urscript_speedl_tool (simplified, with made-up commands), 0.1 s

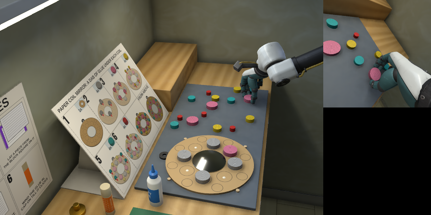R 275 658 1097, 0 100 -3, -20 3 98, 38, tips 15 20 124, 24 74 126, 6 72 125, -10 40 66, -21 39 60. Base. Camera 684, -4 53 85, 100 7 0

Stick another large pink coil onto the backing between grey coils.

speedl(in_tool([0.000, 0.000, 0.000, 0.00, 0.00, 0.00]), a=5)
rq_move(200)
set_thumb([0.000, 0.010, 0.000])
set_index([0.000, -0.014, 0.000])
set_middle([0.000, -0.014, 0.000])
set_ring([0.000, 0.000, 0.000])
set_little([0.000, 0.000, 0.000])
set_base([0.000, 0.000, 0.00])
